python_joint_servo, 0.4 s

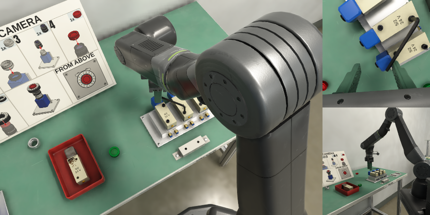R joints -50 38 82 1 60 123, 432 354 920, -2 0 -100, -96 -29 2, 57. Torso joints 421. Base. Camera 26 233 1594, 46 12 -88, 25 -97 -1
arm.servo_j([-0.877, 0.669, 1.435, 0.020, 1.047, 2.144])
arm.gripper.move(0.057)
torso.move(0.421)
base.move(0.000, 0.000, 0.000)

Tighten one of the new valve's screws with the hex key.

arm.servo_j([-0.773, 0.690, 1.397, 0.001, 1.054, 2.424])
arm.gripper.move(0.054)
base.move(0.000, 0.000, -0.001)
